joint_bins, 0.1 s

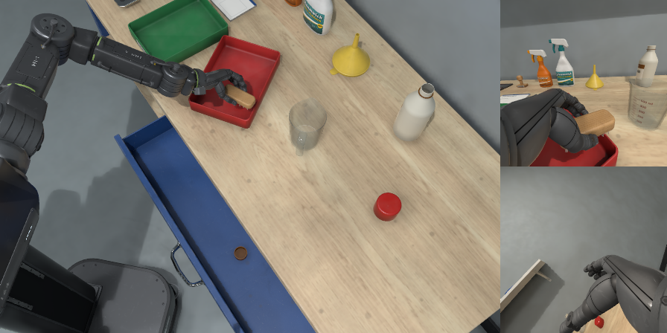R joints 28 23 -3 119 -117 50 -102, 546 -117 1345, 19 98 11, 98 -19 0, 81, tips 13 -10 103, 18 89 104, 3 89 105, -11 90 102, -24 88 86. L joints -51 68 25 100 3 -28 129, 422 586 1003, 62 -15 -77, -39 -91 -14, 31, tips 13 -16 104, 17 -60 105, 3 -59 105, -11 -56 102, -23 -69 92. Torso joints 874. Camera 639 -150 2159, -11 41 -90, 98 20 -3

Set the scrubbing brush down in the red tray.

128 128 128 128 128 128 128 255 128 128 128 128 128 128 128 128 128 128 128 128 128 128 128 142 126 117 111 126 137 127 51 128 128 128 128 128 128 128 128 128 128 128 128 128 128 128 128
